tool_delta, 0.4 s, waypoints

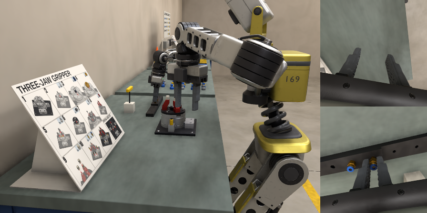R -26 351 1456, -14 99 2, -14 0 -99, 14. L 78 228 868, 0 100 0, 79 0 -62, 50. Base. Camera 1257, 0 26 97, 100 0 0

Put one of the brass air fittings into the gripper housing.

R500504462500500500486 L500500500500500500501 B500500500
